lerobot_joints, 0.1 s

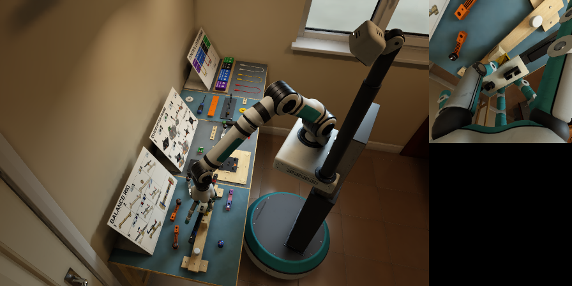R joints -59 42 91 0 48 -134, 360 508 188, 0 -1 -100, -97 -24 0, 38, tips 0 -21 151, 117 -38 125, 17 26 148, -16 25 148, -112 -36 129. Torso joints 780. Base. Camera -18 1058 1378, 33 -56 -76, -86 -52 1
{"j1.pos": -59.4, "j2.pos": 41.6, "j3.pos": 90.8, "j4.pos": -0.1, "j5.pos": 47.6, "j6.pos": -134.3, "grip.pos": 24, "thumb_x.pos": 0.0, "thumb_y.pos": -20.8, "thumb_z.pos": 151.1, "index_x.pos": 117.1, "index_y.pos": -38.0, "index_z.pos": 124.7, "middle_x.pos": 17.3, "middle_y.pos": 25.6, "middle_z.pos": 148.1, "ring_x.pos": -16.5, "ring_y.pos": 24.8, "ring_z.pos": 148.0, "little_x.pos": -111.9, "little_y.pos": -36.3, "little_z.pos": 129.3, "t1.pos": 780.0, "forward.pos": 0.0, "left.pos": 0.0, "turn_left.pos": 0.0}

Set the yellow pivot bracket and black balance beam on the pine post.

{"j1.pos": -60.4, "j2.pos": 43.2, "j3.pos": 89.3, "j4.pos": 0.3, "j5.pos": 47.3, "j6.pos": -138.1, "grip.pos": 15, "thumb_x.pos": 0.0, "thumb_y.pos": -1.4, "thumb_z.pos": 142.1, "index_x.pos": 117.5, "index_y.pos": -37.6, "index_z.pos": 124.5, "middle_x.pos": 10.8, "middle_y.pos": 12.4, "middle_z.pos": 142.9, "ring_x.pos": -9.9, "ring_y.pos": 13.1, "ring_z.pos": 143.1, "little_x.pos": -111.9, "little_y.pos": -36.2, "little_z.pos": 129.4, "t1.pos": 780.0, "forward.pos": 0.0, "left.pos": 0.0, "turn_left.pos": 0.0}
